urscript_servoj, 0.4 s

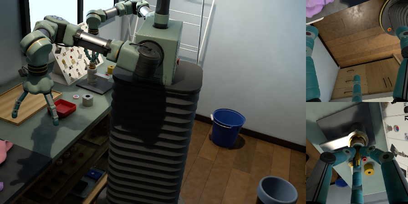R joints 99 66 -111 110 -118 91 -97, 434 -374 975, 0 0 -100, 41 -91 0, 10, tips 0 -11 148, 12 7 148, -12 7 148. L joints 101 -4 80 110 -64 -119 22, 348 493 1138, 0 0 -100, 0 -100 0, 142, tips 0 82 147, 71 -41 147, -71 -41 147. Torso joints 436. Base. Camera -111 1419 1786, 8 -86 -50, -98 -15 11
servoj([1.7277, 1.1522, -1.9382, 1.9278, -2.0660, 1.5953, -1.6948]) # right
rq_move(237) # right
set_thumb([0.000, -0.011, 0.148]) # right
set_index([0.012, 0.007, 0.148]) # right
set_middle([-0.012, 0.007, 0.148]) # right
servoj([1.7684, -0.0657, 1.3960, 1.9136, -1.1196, -2.0687, 0.3916]) # left
rq_move(0) # left
set_thumb([0.000, 0.082, 0.147]) # left
set_index([0.071, -0.041, 0.147]) # left
set_middle([-0.071, -0.041, 0.147]) # left
set_torso([0.436])
set_base([0.000, 0.000, 0.0000])

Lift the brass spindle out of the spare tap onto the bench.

rq_move(255) # right
set_thumb([0.000, 0.006, 0.137]) # right
set_index([-0.009, -0.005, 0.133]) # right
set_middle([0.009, -0.005, 0.133]) # right
set_base([0.000, 0.000, 0.0001])
